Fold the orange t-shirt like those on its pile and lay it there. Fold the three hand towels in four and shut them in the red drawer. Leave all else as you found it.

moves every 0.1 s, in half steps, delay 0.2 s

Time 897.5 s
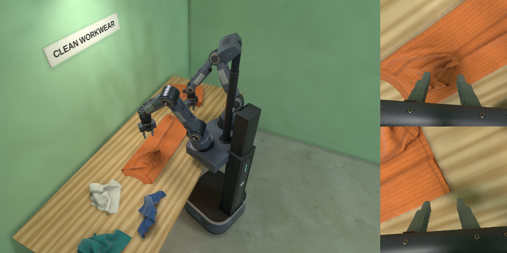C543 R498816639500600500570500571045e542692632 L425802553498600504588500548045e470689516

L475564490505468503500
L477566489503470503497
L477572491504474507507
L482578492506476509500
L486574493506480509500
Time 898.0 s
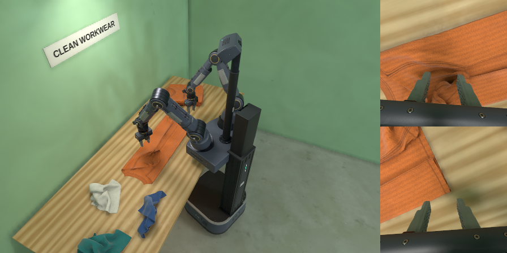C543 R498816639500600500570500571045e542692632 L417819551494600506572500570045e457696521

L488568493506484507506
L493554496506488507500
L497540497503490505500
L507520496
L517510496
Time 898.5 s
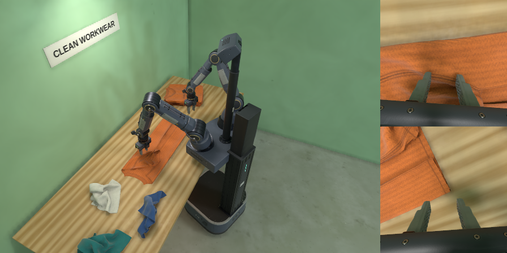C543 R498816639500600500570500571045e542692632 L413837549487599510559500581040e444707526

L529504493
L534502489
L540502488
L542502485
L544500485
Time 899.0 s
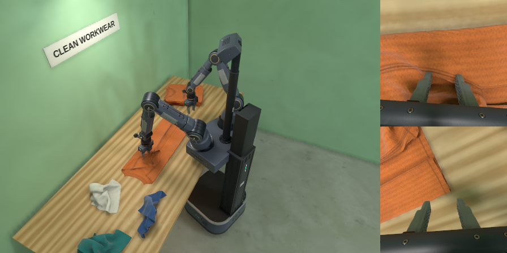C543 R498816639500600500570500571045e542692632 L417841548486598510557500582040e443708529

L543498483
L545498482
L544500485
L544500485497498497500
L547500482496498493500
